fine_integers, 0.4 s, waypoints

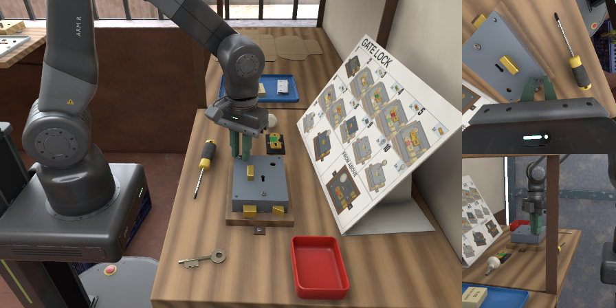R 426 64 74, 0 0 -100, -86 51 0, 18. Camera 436 -559 537, -4 80 -60, 100 4 -1
42561,6432,7352,-15469,27338,21,1789

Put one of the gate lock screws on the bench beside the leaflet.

42596,6366,7361,-1139,31397,1,1789
